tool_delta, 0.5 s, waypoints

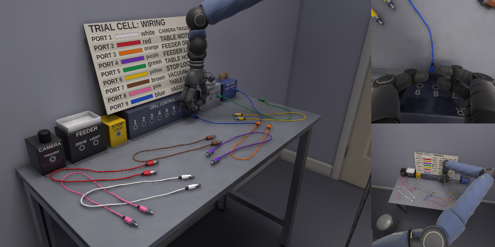R 45 454 1164, 0 100 1, -65 0 -76, 18, tips 0 -21 158, 15 19 160, -15 19 160. Camera 505, 0 41 91, 100 0 0

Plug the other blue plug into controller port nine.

R497500547500500501498t500500500i500499500m500499500
